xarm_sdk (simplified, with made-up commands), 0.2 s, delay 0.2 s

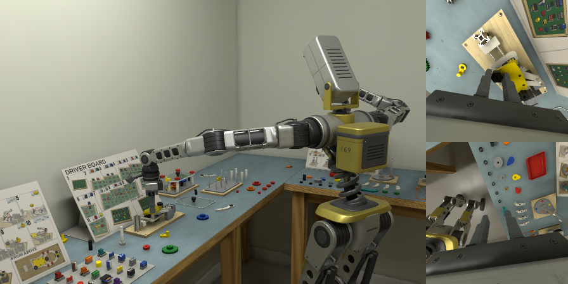R 353 -352 322, 0 0 -100, 38 -92 0, 33. L 389 661 82, 0 1 -100, 94 -33 0, 23. Base. Camera -1016 1187 629, 85 -49 -19, -50 -86 -2
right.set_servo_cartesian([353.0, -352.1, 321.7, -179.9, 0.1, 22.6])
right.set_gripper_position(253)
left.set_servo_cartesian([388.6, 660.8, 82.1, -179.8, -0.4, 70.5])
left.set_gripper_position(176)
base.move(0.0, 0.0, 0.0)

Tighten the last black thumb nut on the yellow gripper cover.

right.set_servo_cartesian([352.9, -352.4, 321.4, -179.9, 0.1, 22.6])
left.set_servo_cartesian([388.4, 659.8, 82.1, -179.7, 0.1, 62.1])
left.set_gripper_position(0)
